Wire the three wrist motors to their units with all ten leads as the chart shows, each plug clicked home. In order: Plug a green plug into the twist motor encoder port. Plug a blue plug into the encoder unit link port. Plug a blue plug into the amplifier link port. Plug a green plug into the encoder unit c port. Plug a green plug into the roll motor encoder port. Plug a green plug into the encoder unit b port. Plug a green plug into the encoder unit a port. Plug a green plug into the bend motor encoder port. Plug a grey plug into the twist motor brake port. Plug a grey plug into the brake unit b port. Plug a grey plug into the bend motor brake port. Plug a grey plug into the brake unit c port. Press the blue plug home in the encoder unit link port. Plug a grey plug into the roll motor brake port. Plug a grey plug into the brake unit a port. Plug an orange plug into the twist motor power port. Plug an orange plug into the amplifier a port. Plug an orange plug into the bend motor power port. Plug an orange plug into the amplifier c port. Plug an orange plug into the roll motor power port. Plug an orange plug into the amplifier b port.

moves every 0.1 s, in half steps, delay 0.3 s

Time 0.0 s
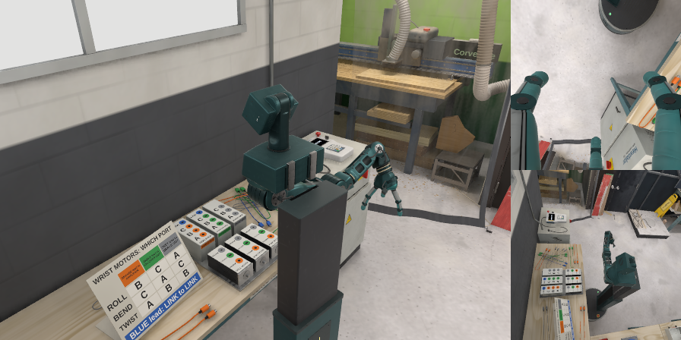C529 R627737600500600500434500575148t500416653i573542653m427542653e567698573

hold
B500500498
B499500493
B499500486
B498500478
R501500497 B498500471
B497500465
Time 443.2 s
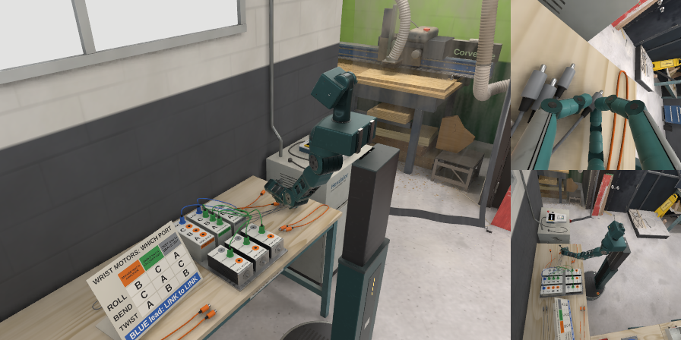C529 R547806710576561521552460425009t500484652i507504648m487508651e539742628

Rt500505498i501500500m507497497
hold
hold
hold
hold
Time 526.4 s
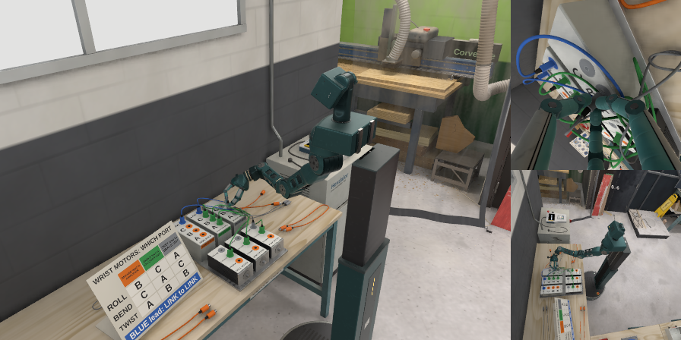C529 R458778670451572450587534465010t500484652i508504649m487508652e533735635

Rt500508496i497498498m511496494
R500500500t500510495i495497497m513495493
Rt500511495i495497497m514494493
Rm513494493
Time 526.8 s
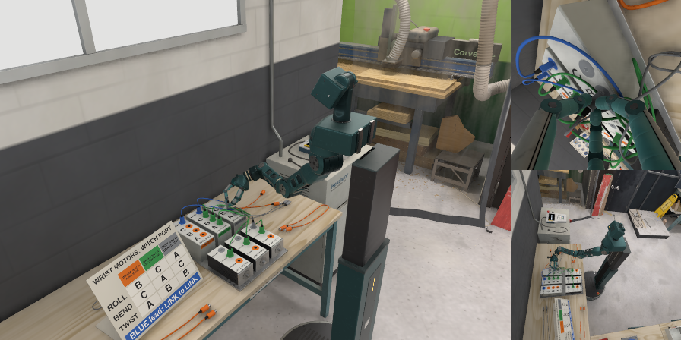C529 R458779670451572450587535465009t500484652i507504649m487507652e533734635

Rm513494493
Rm513494493
Ri497498498m514494493
R499500498t500510495m513494493
Rt500513494i494497496m516493491
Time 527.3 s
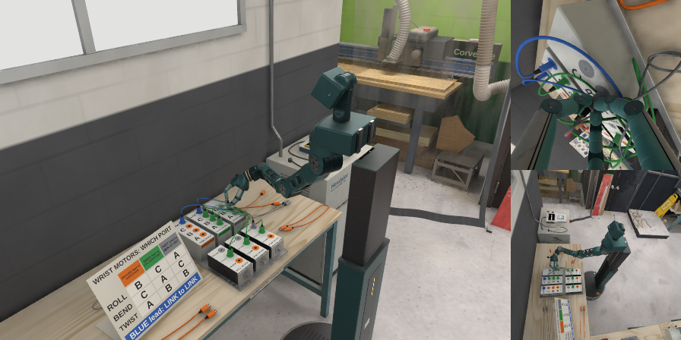C529 R458779670451572450587534465007t500484652i505503647m487507651e533735635

R498502496i493496496m517492490
R496502495m517492490
R496504495t500514493i493496495m518491489
R498504494t500516491i490495493m520490487
Rt500518490i488493492m523489485
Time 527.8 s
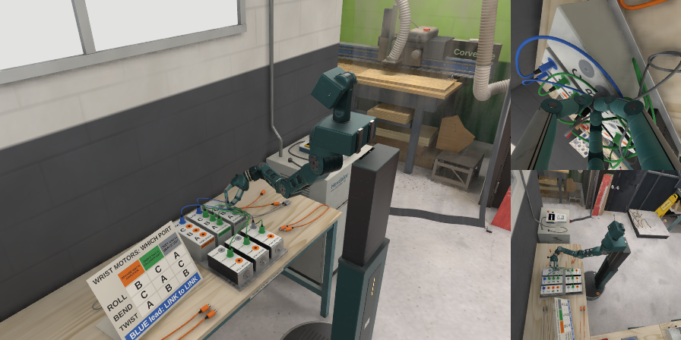C529 R458779670451572450587534465007t500485652i505503647m487507651e533735635

Rt499519490i487493491m524488484
Rm524488484
Rm524488484
Rm524488484
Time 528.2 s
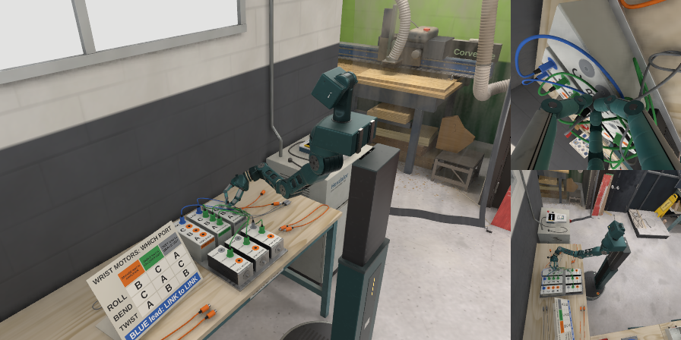C529 R458779670451572450587535465007t500485652i505503647m487507651e533735634

Ri489494493m524488484
Rt500518490i492495495
R498504501
Ri492495494
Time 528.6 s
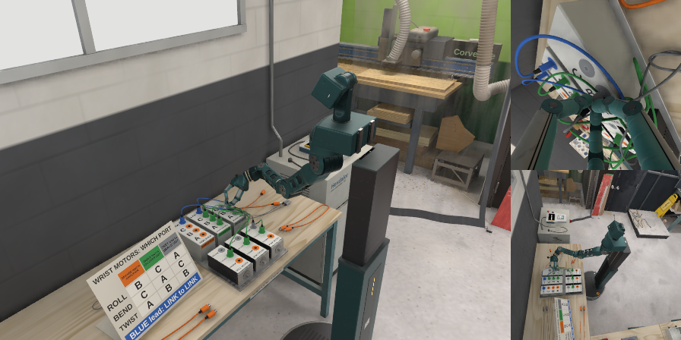C529 R458779670451572450587534465001t500487651i499500644m489507651e533735634

R498506501
R500506500
R500506500
R500506500
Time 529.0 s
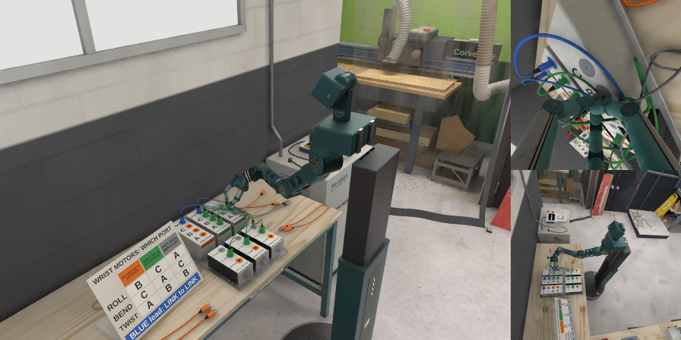C529 R458779669451572450587534465000t500488651i499499644m489506651e532735634

R498506501
R498506501
R497506499
hold
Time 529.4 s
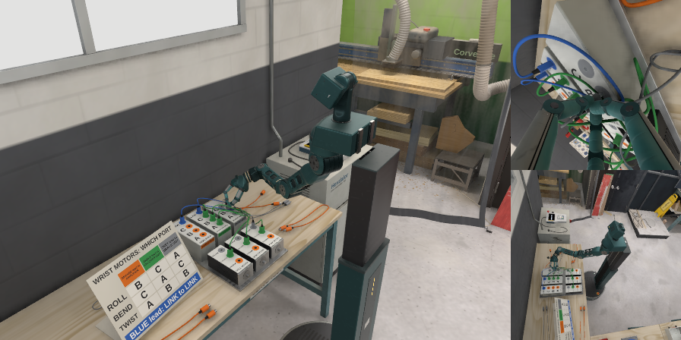C529 R458779670451572450587535465000t500488651i499499644m489506651e532735635

R500506500
R500506500
R500506500
R497508499
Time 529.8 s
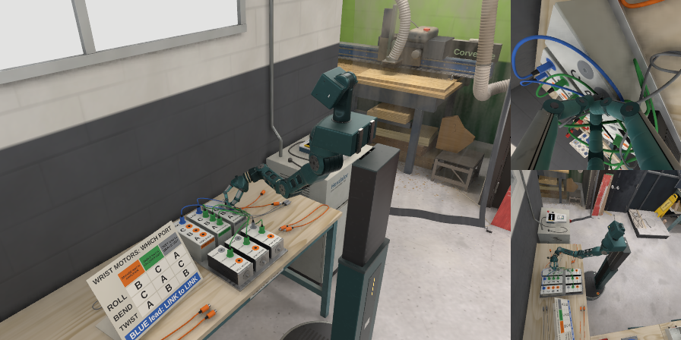C529 R458780670451572450587535464000t500488651i499499644m490506651e532735635

hold
R499508498
hold
R500508500
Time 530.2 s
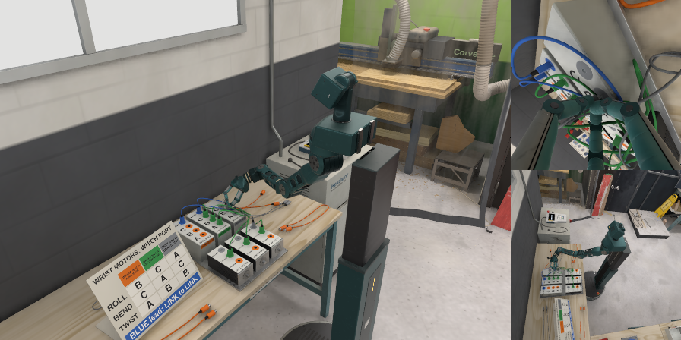C529 R458781670451572450587535464000t500488651i499499644m489506651e532734635

hold
R498508501
hold
hold
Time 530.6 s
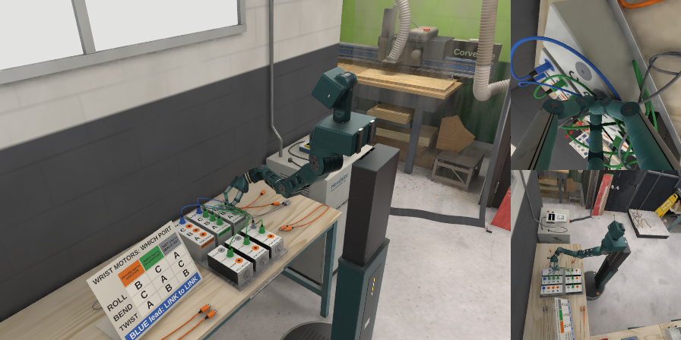C529 R458781670451571450587535464000t500488651i499499644m489506651e532734635

R500506500
hold
hold
hold
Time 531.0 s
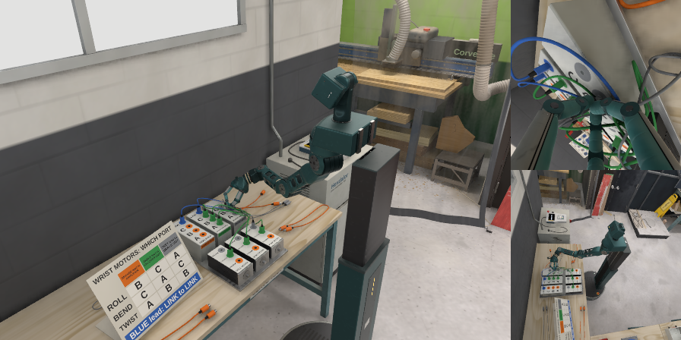C529 R458782670451571450587535464000t500488651i499499644m489506651e532734635

hold
R498500501
R496494502m521488485
R494492500507498491500t500512494i497499498m516491490
R490490498516496480500t500502499i508505505m504498498
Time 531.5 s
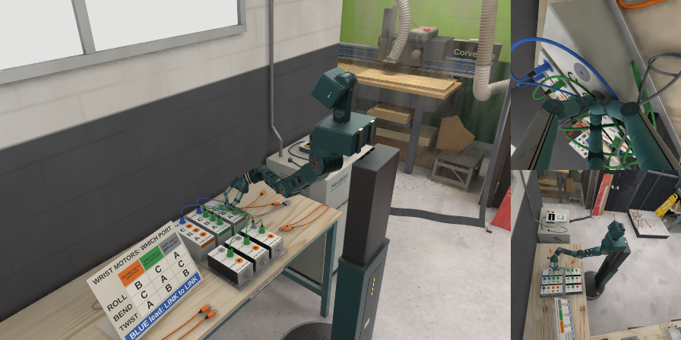C529 R458782670451571450587535464000t500488651i499499644m490506651e532734635

R490488496518496475500t500494501i517510508m495503501
R489490494518498475500i515509508m495503502
R489492494518498475500t500491502i513508505m492505502
R491494493520496474500t500495501
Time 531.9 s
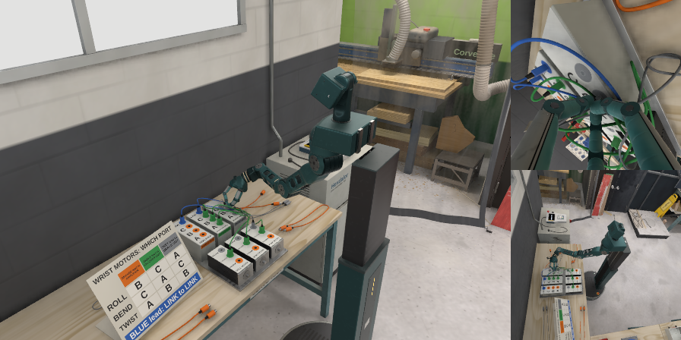C529 R457781670457577453590530467000t500488651i500500645m489506651e531734634

R491494493520496474500
R490496491518498475500
R487496490518498475500
R489498489517496478500
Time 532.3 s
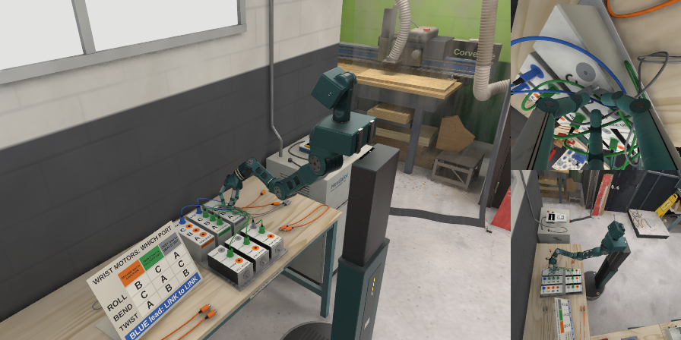C529 R455779669473589464595517473023t500480653i517510652m483510652e526734631

R492500492511498485500
hold
hold
hold
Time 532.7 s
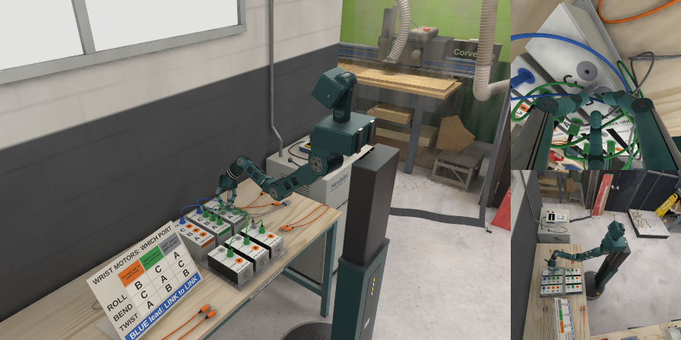C529 R454779667490597476597504476025t500480652i518511653m482511653e520733628

Rt500499501
R500502500
R500498500t500498501
R500494500
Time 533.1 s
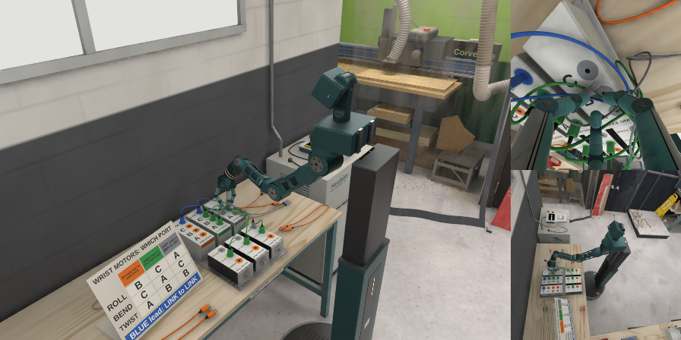C529 R453779667493597478597502476025t500480652i518511653m482511653e519733627

R500492500t500499500
R498488501
R500484500
R500482500502498499500t500501500
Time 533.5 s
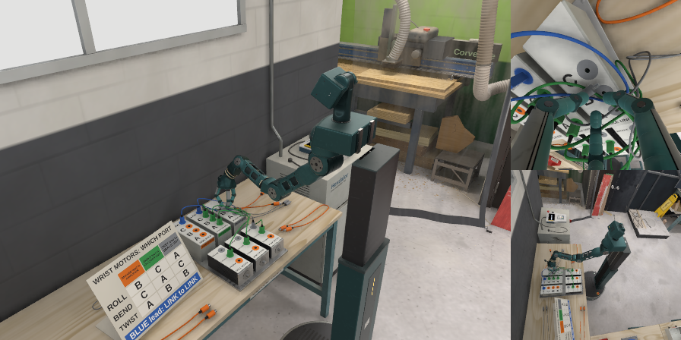C529 R454778667493597478597502476026t500478653i518511653m482511653e519733628

R496486500510496494500
R491490499521494487500
R488494496525494483500
R490496496527494482500
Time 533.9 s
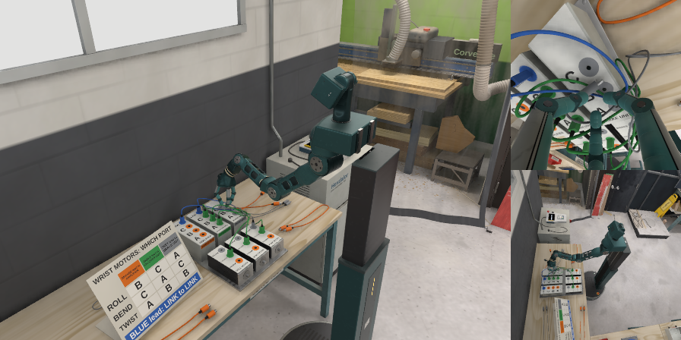C529 R454775667493597478597502476026t500478653i518511653m482511653e519732628

R490496496527492482500
R491498495525492483500
R490498496526494485500
R490498496528494484500
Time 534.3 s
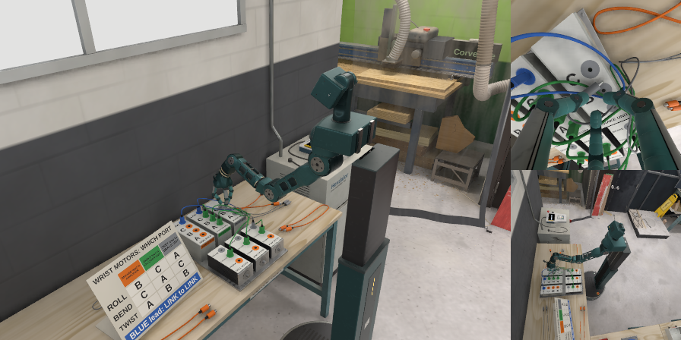C529 R452774667504600495598495480026t500479653i518511653m481511653e515732624

R489498494527492482500
R489498494525492483500
R488498496526494485500
R490498498526494485500
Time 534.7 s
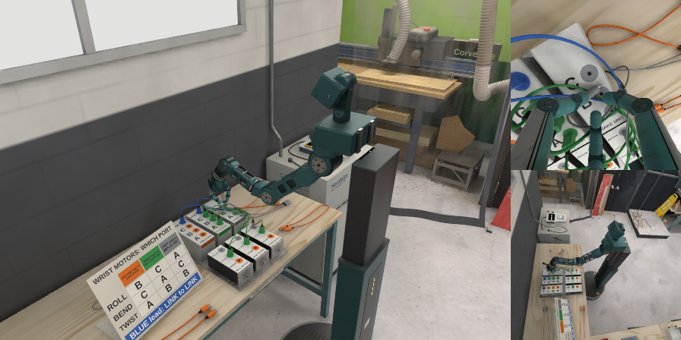C529 R450773667516598515598487483026t500479653i518511653m481511653e510732618

R495500498518496490500
R497500499
R500500500500500500500m501500500
hold
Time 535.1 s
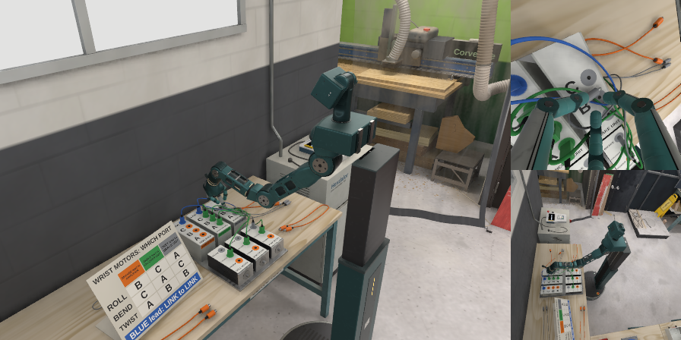C529 R448773667526591534596478485026t500479653i518511653m481511653e507732613

hold
R500502500500502500500
R499504503502508499500
R500506506501512497500
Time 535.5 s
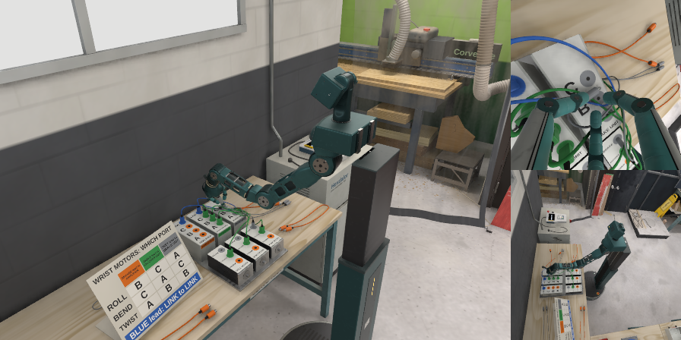C529 R448773666527589536596477485025t500479653i518511653m482510653e506732612

R502506506503512497500
R502508506504512498500
R502508504502512499500
R500508504502514499500m499500500
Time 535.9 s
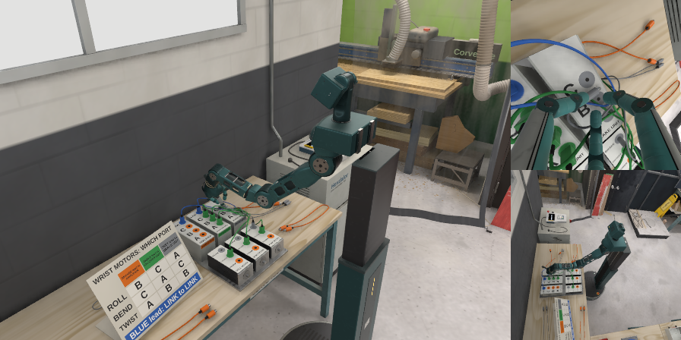C529 R448773667529589535595476480025t500479653i518511653m482510652e505731612

R500508504503514497500
R500508504503510497500
R501508502
R501508502
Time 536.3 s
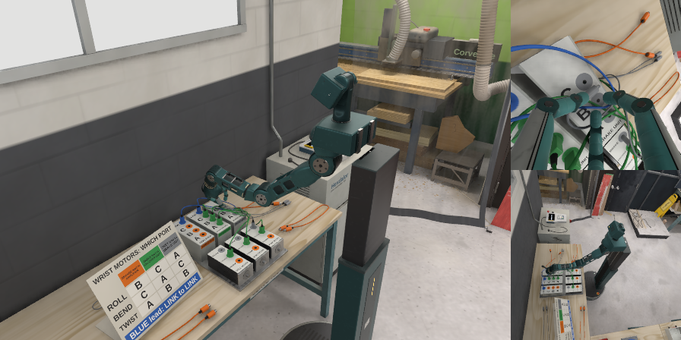C529 R449775668534588534593476471025t500479653i518511653m482510653e504729613

R503510501
R500510500
R500510500
R500508500
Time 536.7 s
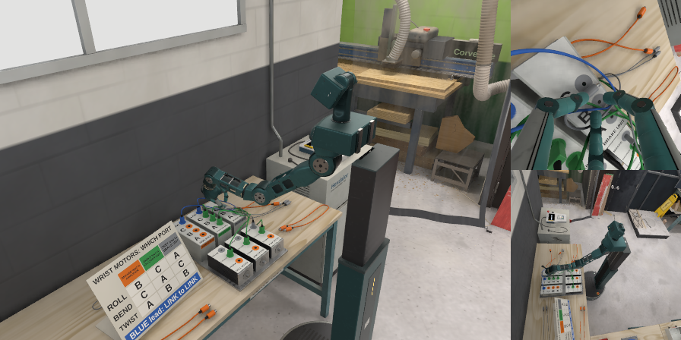C529 R449777669537587533591475467026t500479653i518511653m481511653e502728613

R501508502
R501508502
R500506500
R500506500t500500499
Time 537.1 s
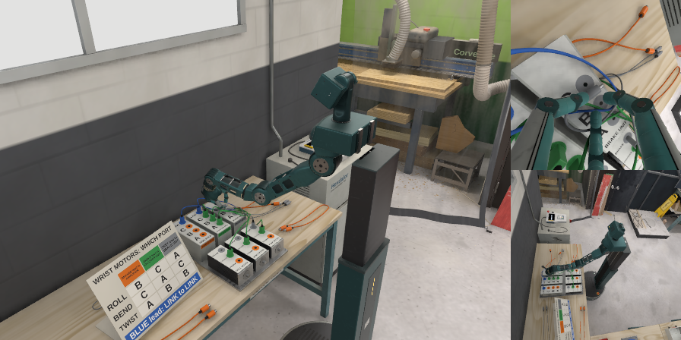C529 R449778669536587534591475467026t500479653i518511653m481511653e502728613

R500506500t500499499
R500506500
R500506500
R500506500m501500500
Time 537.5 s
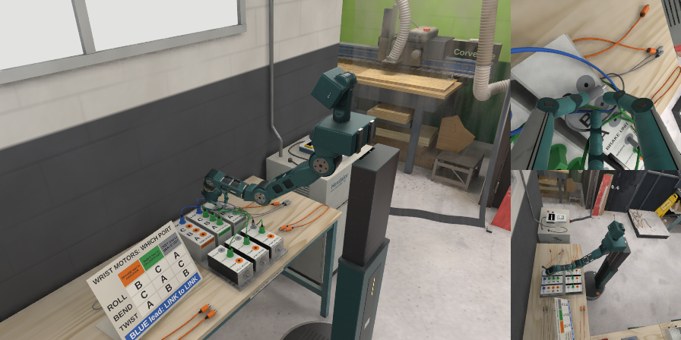C529 R449780669536587534591475467025t500480652i518511653m481511653e502728613

Rt500500501
R502504499
hold
R500500500
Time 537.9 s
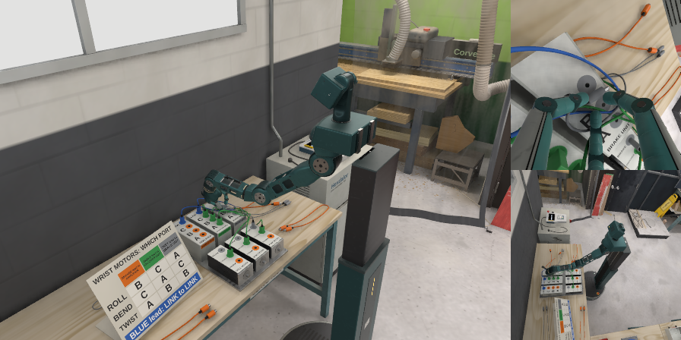C529 R449781669536587534591475467026t500479652i518511653m482511652e502728613

hold
hold
hold
hold
hold
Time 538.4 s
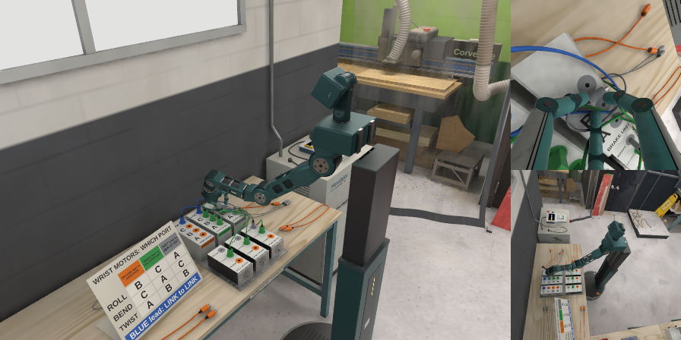C529 R449781669536587534591475467025t500479652i518511653m482510652e502728613

hold
R503498501m499500500
R503492503
R503488503
R501486502
R500488500
R498488501498500501500t500498500i502501500m498501500
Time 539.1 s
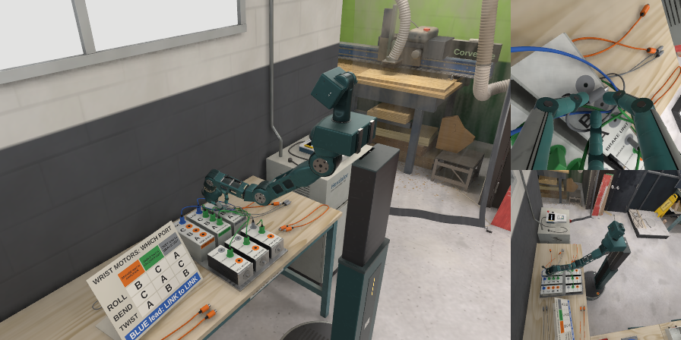C529 R449780669536587533591475467026t500479653i518511653m482511652e503728613

R500488504492494508500m497502500
R503490507486486512500
R506494508482484514500
R504496509482484514500m501500500
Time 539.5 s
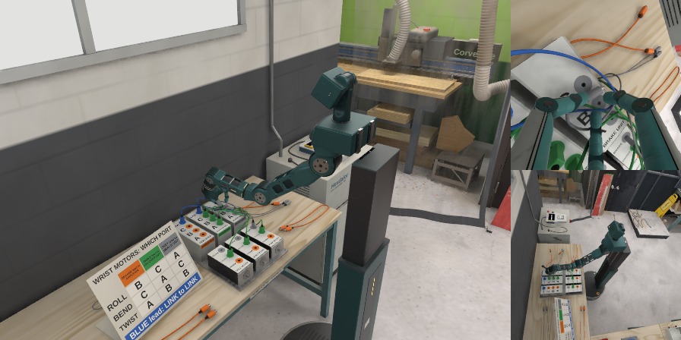C529 R449777669536588533591475468028t500478653i519511653m481511652e503728613

R504496509480484515500
R501498508480484515500t500497500i502501500m499501500
R502498510482484514500i503502500m497502500
R502500510482484514500t500497500
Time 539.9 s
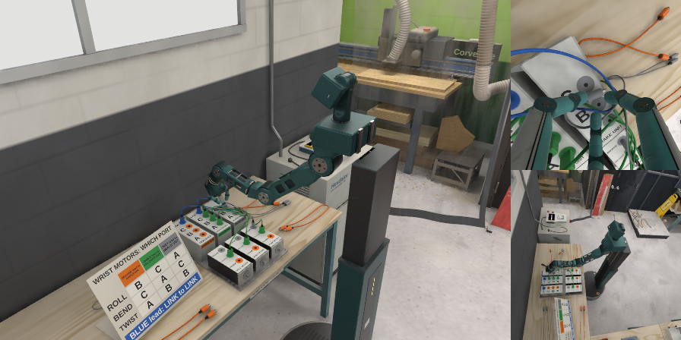C529 R449776671523594525597482481030t500477653i520512653m479512652e507730617

R504500509480484515500
R503502507480482515500
R503502507482482514500
R503502507481486512500
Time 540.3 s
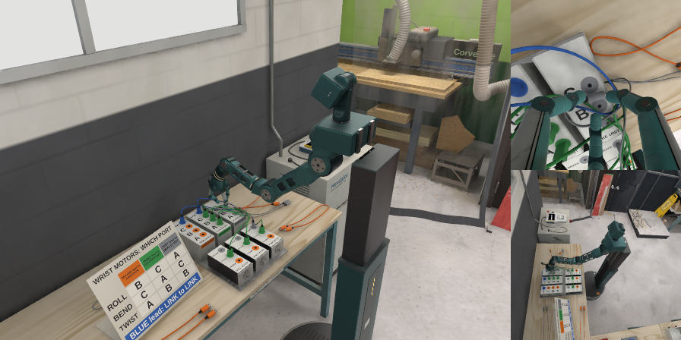C529 R449776672510599513599490495036t500474653i523513653m477513652e511730622

R502500504489492509500
hold
hold
R500500500
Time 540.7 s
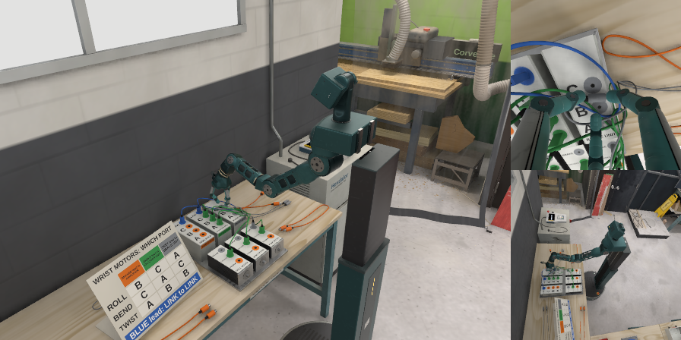C529 R450776673500600501600500507037t500473653i523513653m476514652e514728628

hold
R501506502499502498500
R501510502499506498500
R500512500499508498500
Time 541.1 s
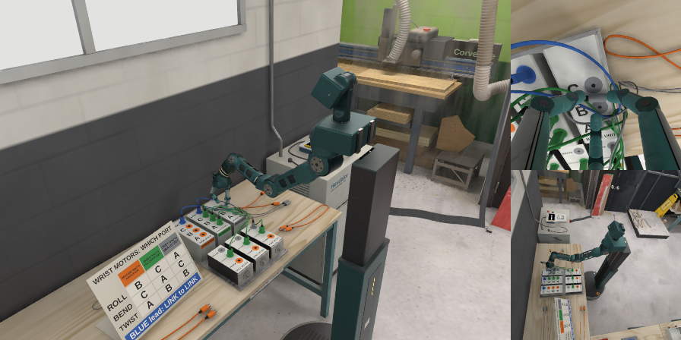C529 R450776673499600500600501508037t500473653i523513653m476514652e514728628

R500512500500510500500
R500512500500508500500
R500512500500508500500
R500510500
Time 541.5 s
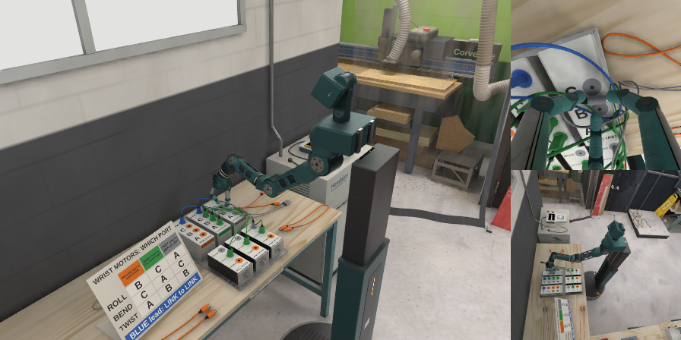C529 R450778673500600500600500503037t500473653i523513653m476514652e514728628

R502508499
R502506499
R500506500
R500506500
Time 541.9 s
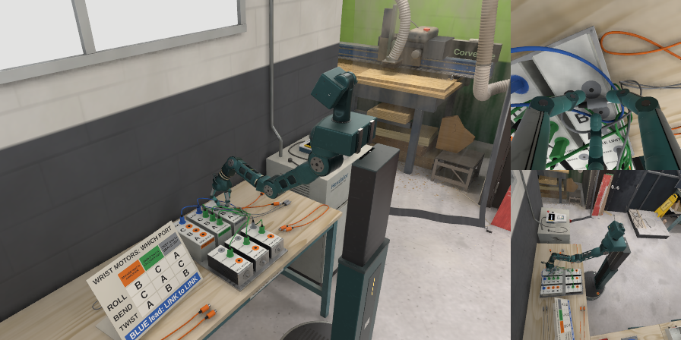C529 R450780674500600500600500499037t500473653i523513653m476514652e514729628

R500506500
R500506500
R500506500
hold
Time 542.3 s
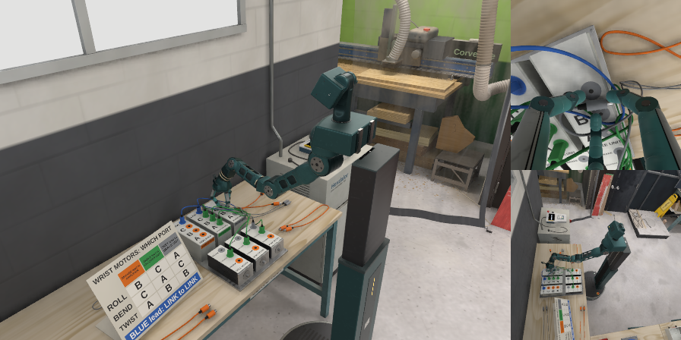C529 R450782673500600500600500499037t500473653i523513653m476514652e515730627

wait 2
Rt500503500i498499500m503498500
Rt500504498i495497498m504497498
Rt500501500i499499500m501500500
Rt500500501m500500501
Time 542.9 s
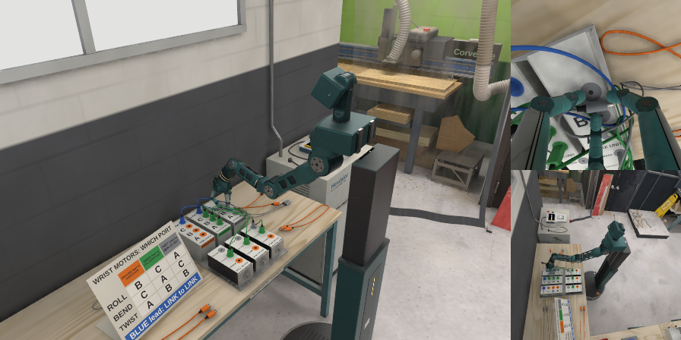C529 R450783673500600500600500499037t500473653i523513653m477514652e515730627

Rt500502501i498499501m502499501
Rt500503499i496498499m503498499
Rt500502500i499499500m501499500
Rt500503499i497499499m503499499
Rt500500501i500500501m500500501
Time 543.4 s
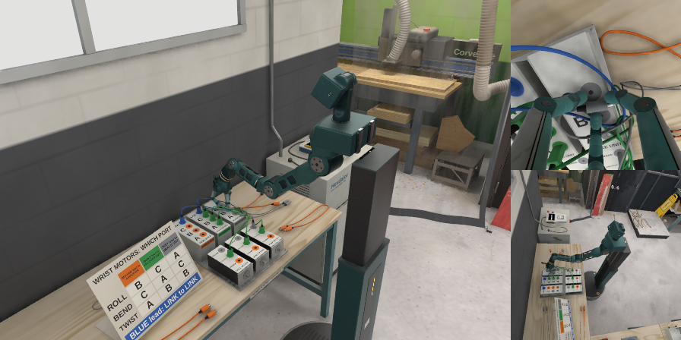C529 R450783673500600500600500499030t500477653i520512653m480512653e515730627

Rt500501500i499500500m501500500
Rt500504499i495497498m504498498
Rt500502500i498499500m503499500
Rt500503499i496498499m504498499
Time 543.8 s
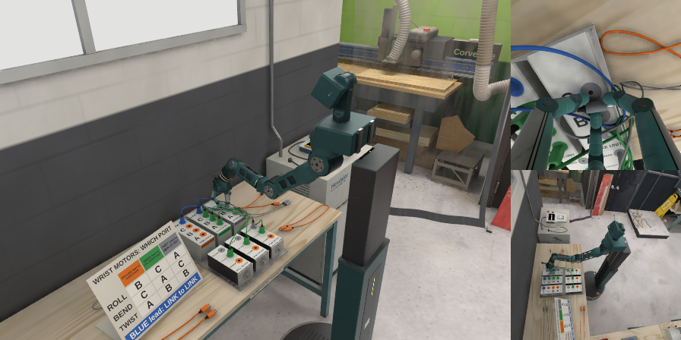C529 R450783673500600500600500499026t500479653i518511653m481511652e515730627

Rt500505498i494496497m507496497
Ri493496496m508495496
Ri495497497m507496496
Rt500502499m506497497
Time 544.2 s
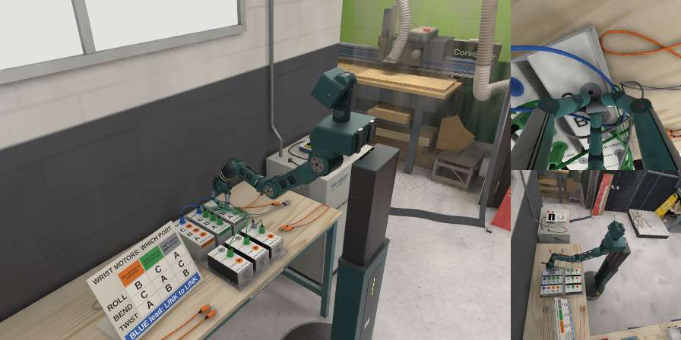C529 R450783673500600500600500499021t500481652i516509652m483510652e515730627

hold
hold
hold
R500494500
R500488500t500503498i496498498m507496497
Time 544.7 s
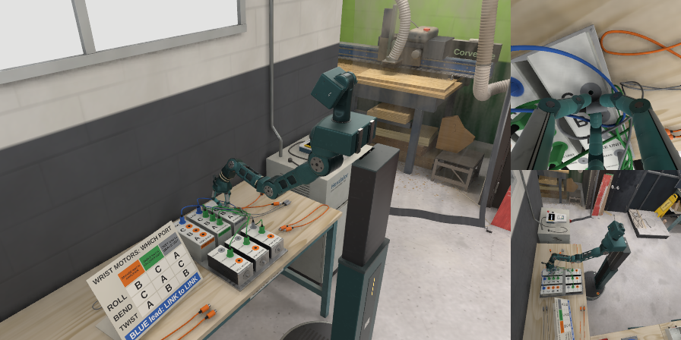C529 R450783673500600500600500499018t500483651i514508650m483510652e515730627

R500486500
R500488500t500503499
R501486502t500503499i495497498m508495497
R501482502
R503480503m508495496
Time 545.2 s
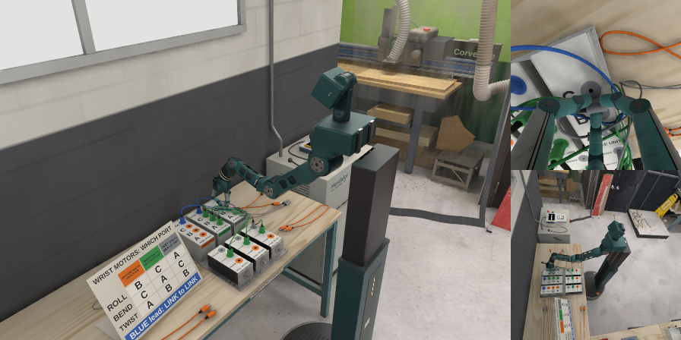C529 R450781673500600500600500499018t500484651i513508650m483510652e515730627

R505482502i497498498
R505482502i498499499m507496497
R503482501t500502499m506496497
R501488502i499499499
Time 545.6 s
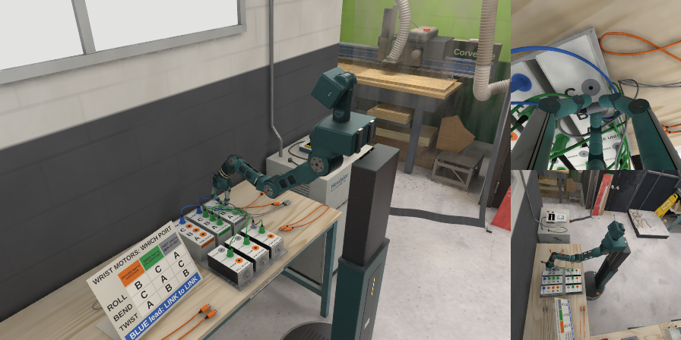C529 R450777674500600500600500499016t500484651i512507650m483510652e515729628

Rm506496497
Rm506496497
Rm506496497
R503500501m506496497
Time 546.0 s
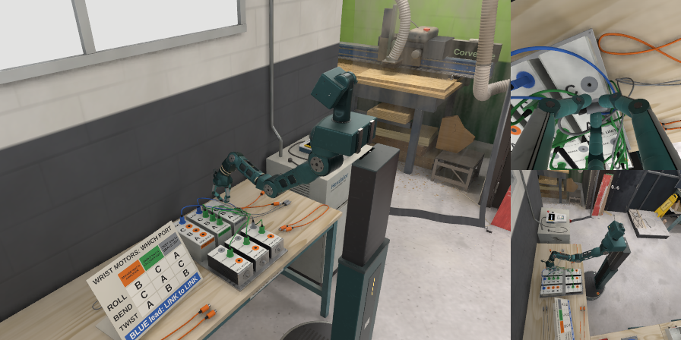C529 R451774674500600500600500499016t500484651i512507650m483510652e515729628

R517498510i498499499
R534496518m507496496
R542494522
R543494519502500499500
R543494519t500503499i497498499m507495497
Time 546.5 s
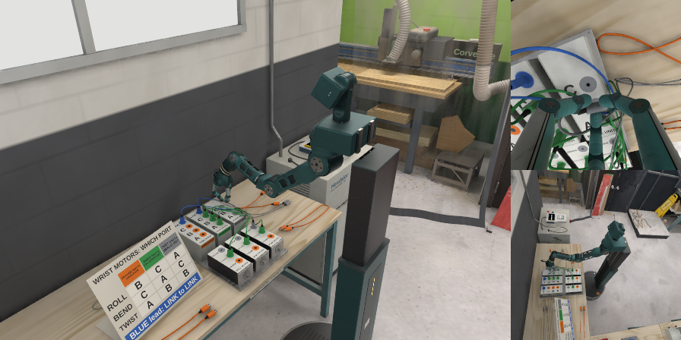C529 R452774675500600500600500499017t500484651i512507650m483510652e515729629

R543498519m507495497
R543506521500502500500t500504498m508495496
R546514522m507495496
R550518522500502500500t500503499i498499499m507495497
